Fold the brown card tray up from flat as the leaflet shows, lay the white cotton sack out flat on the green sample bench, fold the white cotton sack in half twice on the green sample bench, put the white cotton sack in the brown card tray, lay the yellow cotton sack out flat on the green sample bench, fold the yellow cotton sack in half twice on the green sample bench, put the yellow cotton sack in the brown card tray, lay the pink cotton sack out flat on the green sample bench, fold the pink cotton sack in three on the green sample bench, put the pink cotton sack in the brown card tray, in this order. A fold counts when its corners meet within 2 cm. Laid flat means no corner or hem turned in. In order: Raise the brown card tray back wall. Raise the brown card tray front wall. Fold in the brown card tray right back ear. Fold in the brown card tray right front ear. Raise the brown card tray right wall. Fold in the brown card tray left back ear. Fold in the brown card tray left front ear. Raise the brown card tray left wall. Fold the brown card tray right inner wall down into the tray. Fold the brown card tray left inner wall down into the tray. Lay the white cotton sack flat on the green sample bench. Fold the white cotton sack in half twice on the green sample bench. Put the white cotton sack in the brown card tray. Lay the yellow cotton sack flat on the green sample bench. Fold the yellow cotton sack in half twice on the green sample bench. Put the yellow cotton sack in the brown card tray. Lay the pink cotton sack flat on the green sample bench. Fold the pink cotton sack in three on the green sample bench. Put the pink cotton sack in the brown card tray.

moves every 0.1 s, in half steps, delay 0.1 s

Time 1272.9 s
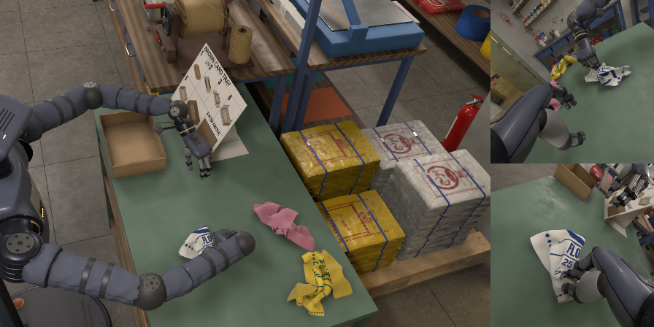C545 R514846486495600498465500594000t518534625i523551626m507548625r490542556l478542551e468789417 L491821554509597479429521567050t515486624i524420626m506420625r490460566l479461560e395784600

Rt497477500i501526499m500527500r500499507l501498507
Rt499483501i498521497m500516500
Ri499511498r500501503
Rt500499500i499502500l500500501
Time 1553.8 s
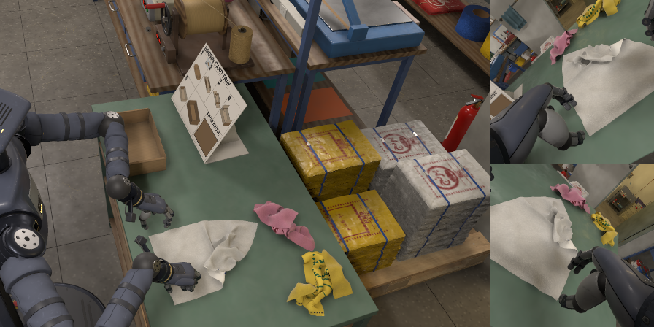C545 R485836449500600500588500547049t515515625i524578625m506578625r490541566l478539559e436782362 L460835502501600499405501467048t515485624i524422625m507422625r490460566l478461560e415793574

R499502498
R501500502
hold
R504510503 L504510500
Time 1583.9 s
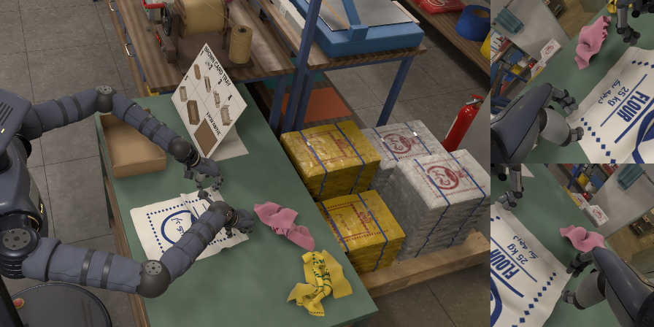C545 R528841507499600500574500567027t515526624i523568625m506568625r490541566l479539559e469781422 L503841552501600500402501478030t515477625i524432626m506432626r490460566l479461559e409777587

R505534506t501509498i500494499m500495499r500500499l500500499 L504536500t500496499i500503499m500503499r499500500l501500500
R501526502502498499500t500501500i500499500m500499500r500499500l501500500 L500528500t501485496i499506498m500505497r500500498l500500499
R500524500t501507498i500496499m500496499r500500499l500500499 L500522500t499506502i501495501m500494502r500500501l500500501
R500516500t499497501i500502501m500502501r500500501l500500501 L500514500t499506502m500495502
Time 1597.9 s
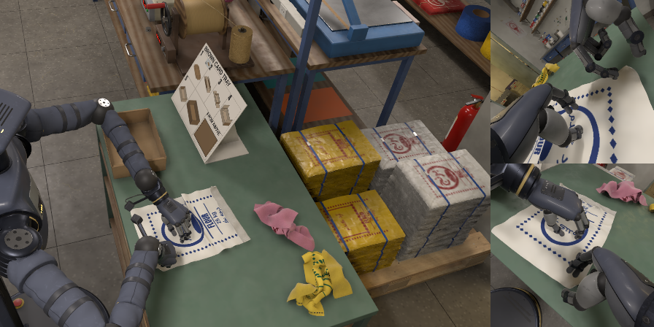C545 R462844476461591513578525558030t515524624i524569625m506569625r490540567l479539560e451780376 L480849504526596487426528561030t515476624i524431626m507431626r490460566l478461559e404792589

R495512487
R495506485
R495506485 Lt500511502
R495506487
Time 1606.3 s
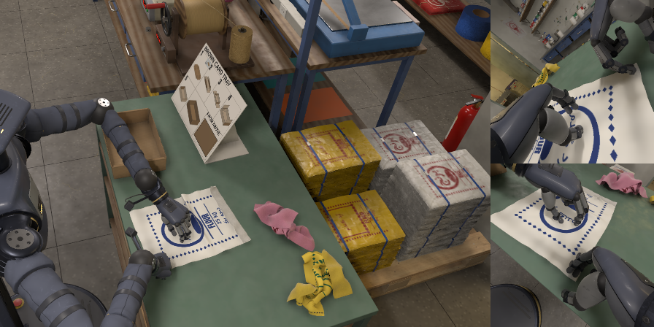C545 R459849469461591514578524558030t515524624i524569625m506569625r490540567l479539560e446781370 L480849505526596487426528561030t515475624i524431626m507431626r490460566l478461559e404792589

R502488499
R502474499499500498500
R504464491494498492500m499500500
R509464482488496486500m500498499
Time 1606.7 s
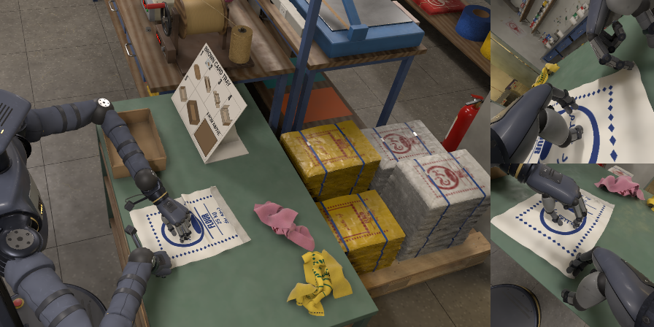C545 R459845469463592513578523558031t515524624i524569625m506572626r490540567l479539560e445780370 L480849504526596487426528561030t515476624i524431626m507431626r490460566l478461559e404792589

R512472471480494474500
R513486464475492468500 Lt501508502
R513492469478494471500m500499500
R511496477485496479500
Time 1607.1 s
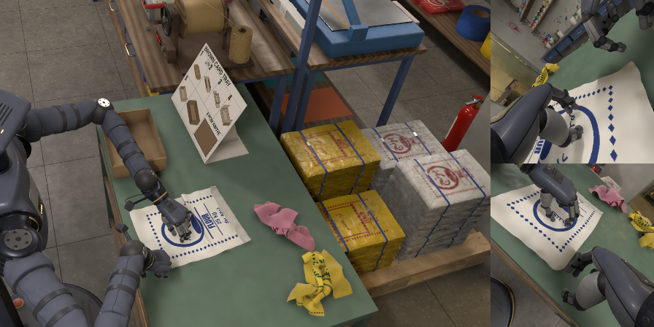C545 R463840461481598498580517558030t515524624i524569625m506570625r490540567l479539560e444778368 L480849505526596487426528561030t515476624i524431626m507431626r490460566l478461559e404792589

R507498487492498488500
R504500495495498496500
hold
R501502502
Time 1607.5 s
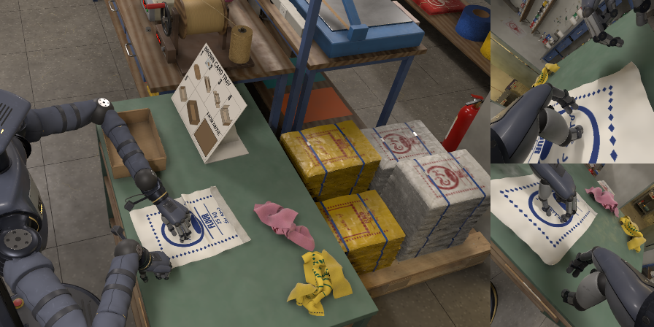C545 R464840459489599492580514558030t515524624i524569625m506569625r490540567l479539560e444777368 L480849504526596487426528561030t515475624i524431626m507431626r490460566l478461559e404792589

L499510503
L499492503
R500500504 L502474508501498502500e503474505
R503498519503496496500 L508460529500490500500t500502500e494470514
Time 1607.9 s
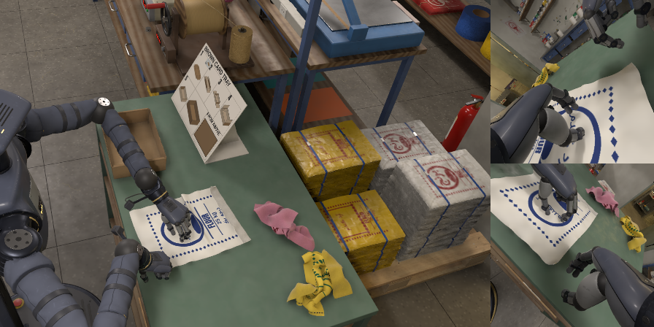C545 R464840459489599492580514559030t515524624i524569625m506569625r490540567l479539560e444777368 L480848505525596487425528560036t516481625i524431626m507431626r490460566l478461559e404791589

R505498536506494490500 L517458554500480500500t499495499
R505498549509492487500e527506531 L523472576500472500500t499493499
R508498559510490484500 L528486589498468501500
R511496562510488484500 L530492595498466501500
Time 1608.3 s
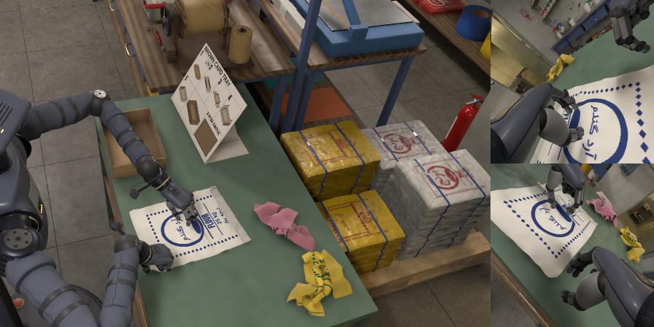C545 R466840467497600496577505563030t515524624i524569625m506569625r490540567l479539560e448778372 L484841518527596491416528547032t515477625i524431626m507431626r490460566l478461559e400786594

R510498560510488484500 L531492596500466500500
R508498559510488484500 L529490593502466499500
R507498562511488486500 L529492588502466499500e484496513
R502500571511486486500 L531498570500468500500
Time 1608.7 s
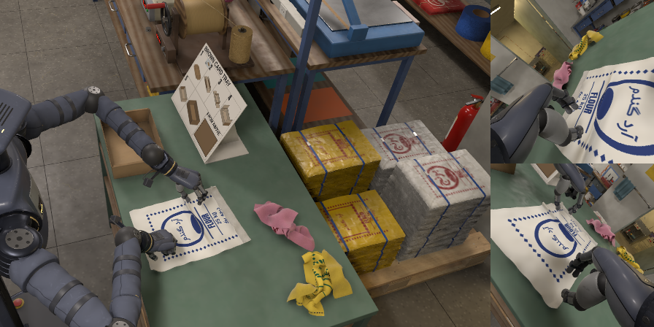C545 R468839481509600503571492570030t515524624i524569625m506569625r490540567l479539560e454782381 L491839539528596498407528525030t515476625i524431626m507431626r490460566l478461559e395787598

R496506581510484488500 L533506548500470500500
R490510590509480491500e532522567 L534510523500472500500
R487512594510478493500e528520573 L536512509502472499500
R484512596512478492500e523524571 L535514502502474499500
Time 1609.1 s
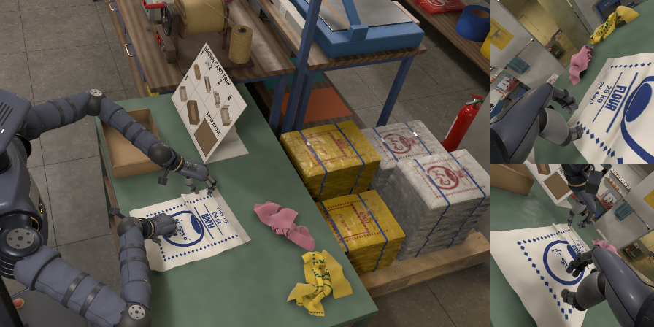C545 R468840500516598512560481578030t515524624i524569625m506569625r490540567l479539560e461787394 L498840548528596504404527503030t515476625i524431626m507431626r490460566l478461559e396789596

R482514592511480495500e518526570 L533514503502474499500
R486516574509484495500 L526518502500480500500
R491520552506488495500 L519522502499486498500
R496526527 L510528502
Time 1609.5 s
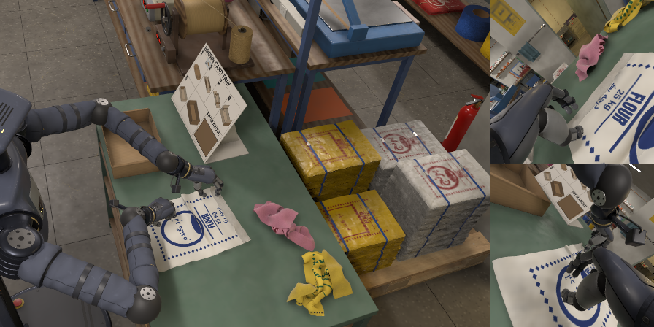C545 R465844518518596520548474584030t515524624i524569625m506569625r490540567l479539560e465792409 L505844549527596509405527487030t515476625i524431626m507431626r490460566l478461559e403793589

R499528507502498499500 L502530499502498499500
R499524498 L499526498
R501518497 L499518498
R500510500 L498510501
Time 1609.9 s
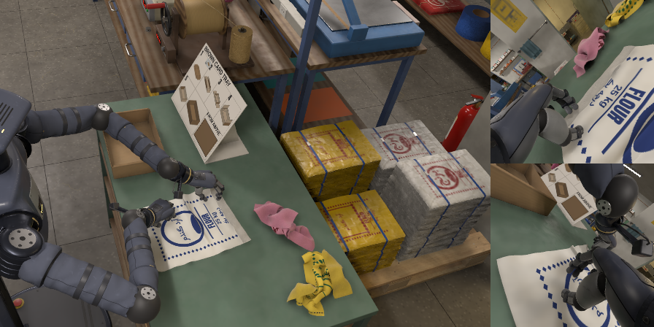C545 R464849520518596522546472584030t515524624i524569625m506569625r490540567l479539560e464796411 L506849549527596510405528485029t515475624i524431626m507431626r490460566l478461559e404797587

L499508503
Rt500499501
Rt501499501 Lt500502501
Lt500503501
L506508504
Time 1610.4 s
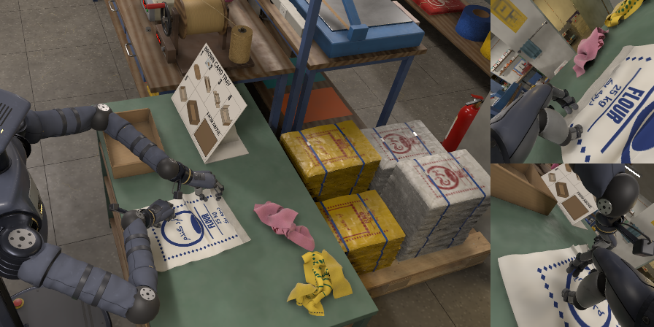C545 R464849520518596522546472584029t514525624i524569625m506569625r490540567l479539560e464797411 L505849549527596510405528485028t515474624i524431626m507431626r490460566l478461559e403797587

Rt501498501 L510508506
L516508510t501503500
L521508510
Rt501497500 L523508511e512494489
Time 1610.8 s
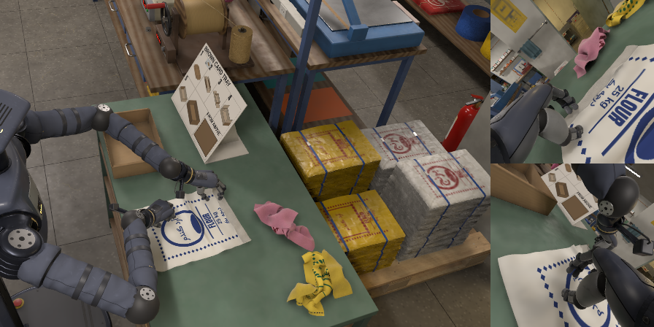C545 R464849520518596522546472584029t515526625i524569625m506569625r490540567l479539560e464797411 L507849549527596510405528485030t515475625i524431626m507431626r490460566l478461559e404797586

R502506499 L523508511
L522506511
Rt501497501 L521506510
L518506509
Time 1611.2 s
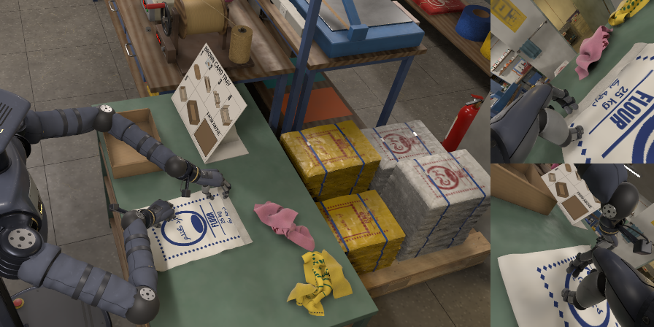C545 R464849520518596522546472584029t515525624i524569625m506569625r490540567l479539560e464797411 L512849552527596510405528485031t516476624i524431626m507431626r490460566l478461559e407795584

L513506507
Rt501496501 L507506505
L505508504
Rt501495500 Lt499499501
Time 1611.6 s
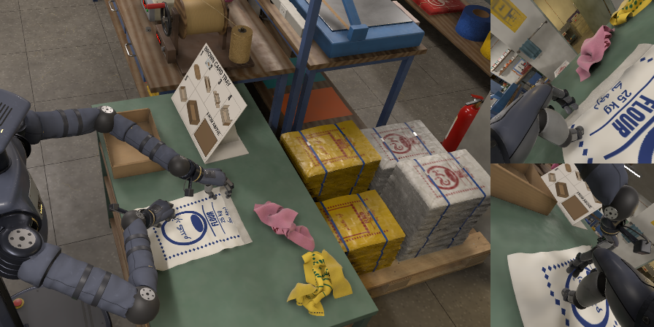C545 R464849520518596522546472584029t515526624i524569625m506569625r490540567l479539560e464797411 L514849552527596510405528485032t516477624i524431626m507431626r490460566l478461559e408795582

hold
R500502500t501491500i500503500m500504500 L502504504t498504500i500496500m500495500
R500486500t502481500i500512500m500512500 L504488503t498514500i500487500m500487500
R503464496t502478500i500512500m500512500 L500468504500500500500t498516499
R511448478497506504500t500488500e509458482 L487450509497500504500t500510499
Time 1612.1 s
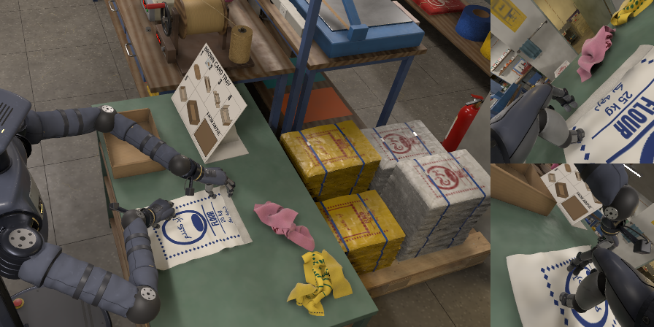C545 R464847520518596522546472584048t516514624i524577625m506577626r490540567l479539560e464796411 L515847553527596510405528485048t514485625i524423626m507422626r490460566l478461559e408795583

R519444459495514507500t499500500e507450470 L470444515497500508500t501502500
R532454439492520511500t498505500e500452455 L455452521495500512500t501498500
R540468424490524512500t499505500e492458445 L445466524494502514500e466464544
R543472417489526514500 L440474528492502515500
